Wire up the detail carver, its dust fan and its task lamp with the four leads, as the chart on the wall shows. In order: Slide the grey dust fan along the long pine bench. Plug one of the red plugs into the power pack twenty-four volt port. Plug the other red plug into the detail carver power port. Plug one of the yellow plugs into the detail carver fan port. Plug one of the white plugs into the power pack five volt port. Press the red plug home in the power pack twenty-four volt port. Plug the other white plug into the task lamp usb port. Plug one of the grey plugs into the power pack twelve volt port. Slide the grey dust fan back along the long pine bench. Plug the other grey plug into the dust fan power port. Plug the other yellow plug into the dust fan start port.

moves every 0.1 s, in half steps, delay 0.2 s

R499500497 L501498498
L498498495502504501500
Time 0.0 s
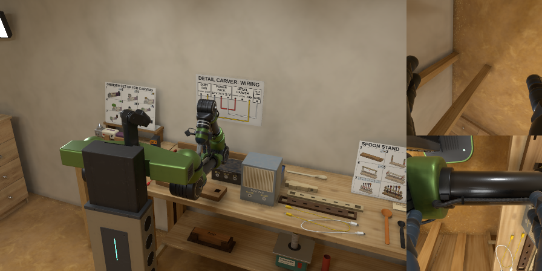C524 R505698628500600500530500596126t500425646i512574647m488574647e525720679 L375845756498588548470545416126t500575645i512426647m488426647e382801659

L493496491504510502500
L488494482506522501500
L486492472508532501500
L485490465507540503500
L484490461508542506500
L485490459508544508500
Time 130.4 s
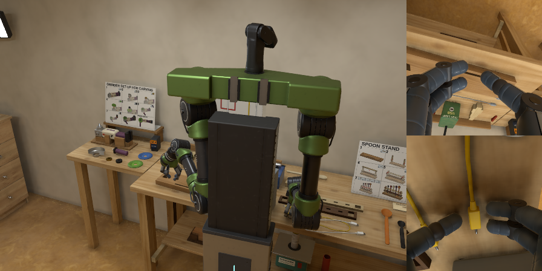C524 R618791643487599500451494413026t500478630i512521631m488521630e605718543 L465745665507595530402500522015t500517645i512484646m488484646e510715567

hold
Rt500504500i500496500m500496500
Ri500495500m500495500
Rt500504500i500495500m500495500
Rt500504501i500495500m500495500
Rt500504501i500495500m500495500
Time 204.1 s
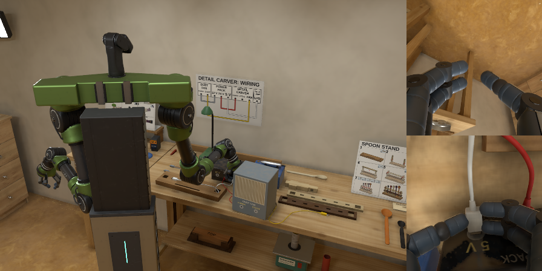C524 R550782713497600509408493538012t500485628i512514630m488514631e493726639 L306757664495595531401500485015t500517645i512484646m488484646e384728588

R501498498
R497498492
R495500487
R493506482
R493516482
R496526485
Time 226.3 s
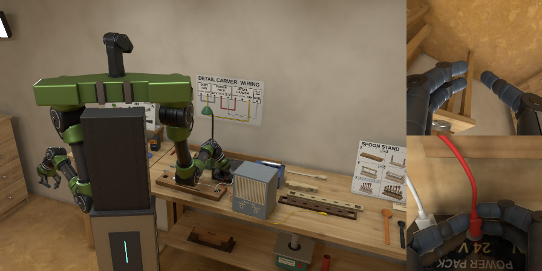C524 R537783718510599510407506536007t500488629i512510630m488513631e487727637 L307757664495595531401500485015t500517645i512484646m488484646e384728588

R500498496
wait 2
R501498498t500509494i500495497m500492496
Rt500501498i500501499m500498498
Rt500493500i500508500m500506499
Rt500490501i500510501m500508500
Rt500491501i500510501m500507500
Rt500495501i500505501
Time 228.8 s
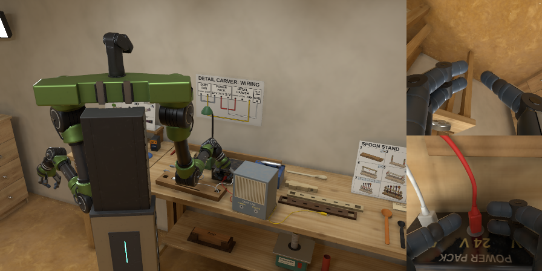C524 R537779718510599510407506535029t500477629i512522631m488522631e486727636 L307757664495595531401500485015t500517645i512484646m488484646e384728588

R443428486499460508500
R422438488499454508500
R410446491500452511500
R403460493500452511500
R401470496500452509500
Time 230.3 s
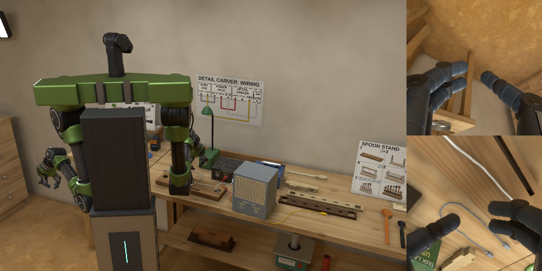C524 R492762716491599506415495447030t500476630i512523631m488523631e478731620 L307757664495595531401500485015t500517645i512484646m488484646e384728588

R422526503499452502500
R422532503499452502500
R421538505499450502500
R423542506499452502500
R432542505499458502500
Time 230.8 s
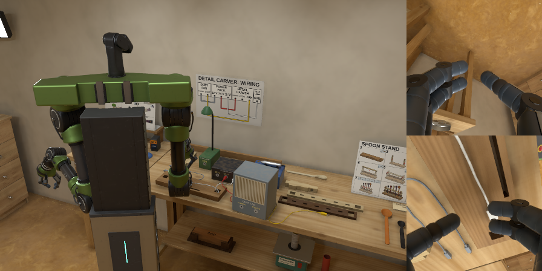C524 R476767717489599501438494422030t500476630i512523631m488523631e477731618 L306757664495595531401500485015t500517645i512484646m488484646e384728588

R448536504499468502500
R467524501499480502500
hold
hold
hold
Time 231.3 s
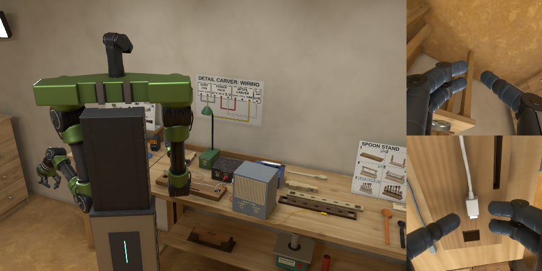C524 R465774719488599497458493409030t500476630i512523631m488523631e477731619 L306757664495595531401500485015t500517645i512484646m488484646e384728588

hold
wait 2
R501502498
R501508498i500499500
R502516496500502500500
R502522496t500501500
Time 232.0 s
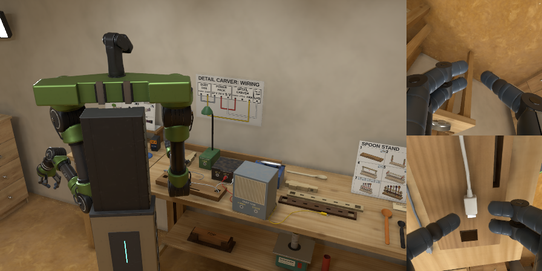C524 R464775719488599497459493409030t500476630i512523631m488523631e477731619 L306757664495595531401500485015t500517645i512484646m488484646e384728588

R503524497500504500500m500499500
R503526499
R503526499
R501528498500502500500
R501522498
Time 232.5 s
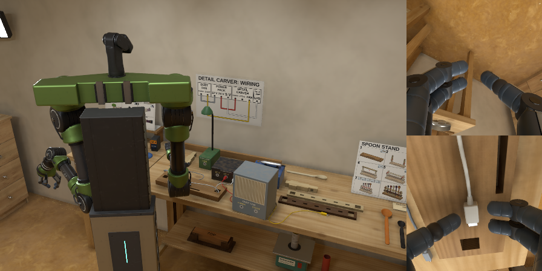C524 R465780718488599497457492410028t500477629i512522631m488522631e477731618 L306757664495595531401500485015t500517645i512484646m488484646e384728588

R501518498
R500510500
hold
R501506498t500499501
hold
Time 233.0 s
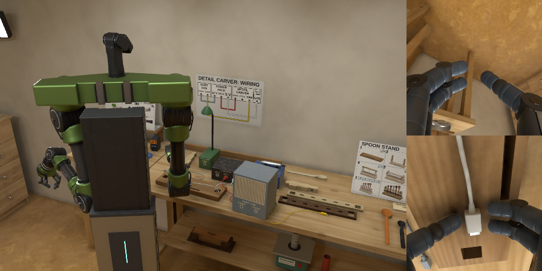C524 R465783719488599498457493410027t500478628i512522631m488522631e477731618 L306757664495595531401500485015t500517645i512484646m488484646e384728588

Rt500502501i500496500m500496500
Rt500503501i500495500m500495500
Rt500503501i500495500m500495500
Rt500503501i500495500m500495500
Rt500503501i500495500m500495500
Rt500503501i500495500m500495500
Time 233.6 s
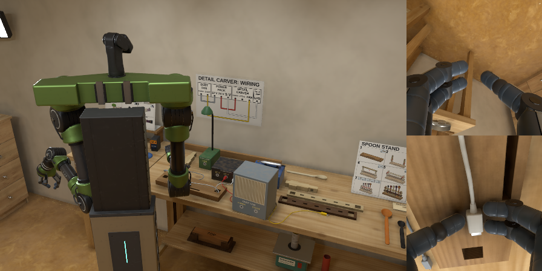C524 R465783719488599498457493410017t500482628i512517631m488517631e477731618 L306758664495595531401500485015t500517645i512484646m488484646e384728588

Rt500498501i500495500m500499500
Rt500501500i500498499m500498499
Rt500506497i500496497m500495497
Rt500511494i500493495m500492495
Ri500492495m500492495
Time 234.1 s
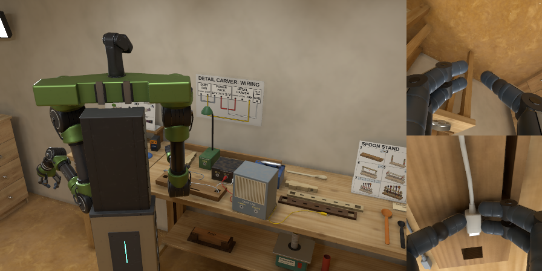C524 R465783719488599498457493410013t500484628i512513631m488514630e477731618 L306757664495595531401500485015t500517645i512484646m488484646e384728588

Rt500510495m500491496
Ri500491496
hold
hold
R500496496
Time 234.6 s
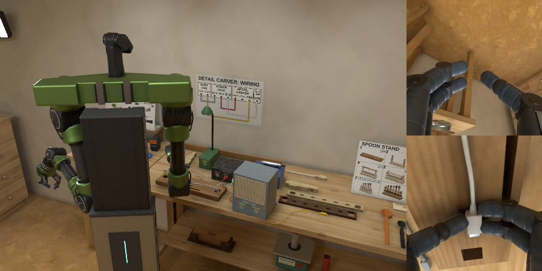C524 R465783719488599498457493410011t500485627i512513630m488513630e477731618 L306757664495595531401500485015t500517645i512484646m488484646e384728588

R500490496
R500482496
R499476497t500507497i500492496m500492496
R501472498t500505499i500494497m500494497
R500470500t500505498
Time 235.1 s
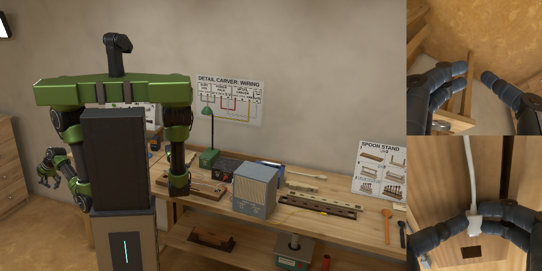C524 R465782718488599497457492410011t500486627i512513631m488513630e477731618 L306757664495595531401500485015t500517645i512484646m488484646e384728588

R500468500
R500468500t500506497
R501478498
hold
hold
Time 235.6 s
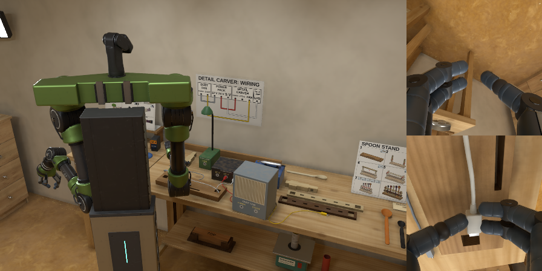C524 R465776719488599497457492410011t500485628i512513631m488513630e477731619 L306757664495595531401500485015t500517645i512484646m488484646e384728588

hold
hold
R504496500500508500500
R511494500500518500500
R520492504500530500500
R527490507500540500500
